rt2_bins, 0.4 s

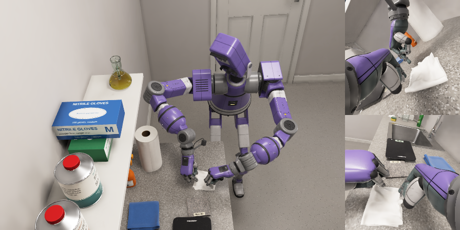R 585 -236 47, 5 34 -94, 91 -40 -9, 0, tips 21 44 80, 18 48 125, 6 44 74, -10 41 67. L 610 -176 42, 19 -45 -87, -9 88 -47, 0, tips 21 -44 81, 17 -48 125, 6 -44 74, -10 -40 66. Camera 1507 -228 1342, -73 -7 -68, -3 100 -7

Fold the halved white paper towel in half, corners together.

0 143 124 108 128 128 128 255 128 128 128 128 128 128 128 128 128 128 128 128 128 117 116 128 128 128 255 128 128 128 128 128 128 128 128 128 128 128 128
